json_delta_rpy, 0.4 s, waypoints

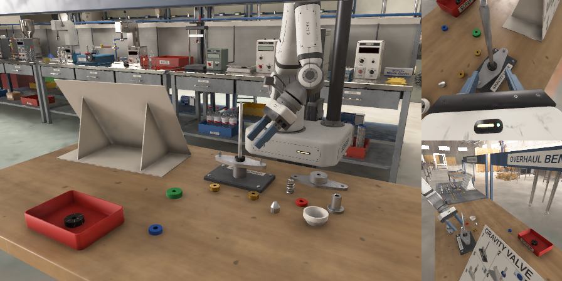R 430 48 119, 44 -51 -73, -75 -66 0, 60. Base. Camera 1275 421 420, -81 -50 -31, -52 85 -1

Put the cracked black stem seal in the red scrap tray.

{"arm": {"position": {"x": 9.0, "y": -10.9, "z": -11.8}, "rotation": {"roll": -0.1, "pitch": -0.1, "yaw": 0.0}}, "base": {"forward": 0.2, "left": 0.0, "turn_left": 0.0}}
